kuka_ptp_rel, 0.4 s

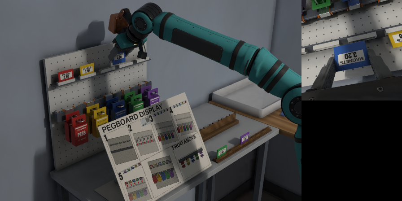R joints -26 10 65 -14 62 19, 822 317 1235, 70 10 -71, -15 99 -1, 59. Camera -416 1041 1672, 75 -53 -40, -57 -82 0

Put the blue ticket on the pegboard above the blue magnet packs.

PTP_REL {A1 -0.56, A2 1.87, A3 -1.89, A4 -0.41, A5 0.12, A6 0.60}
GRIP(52.2)
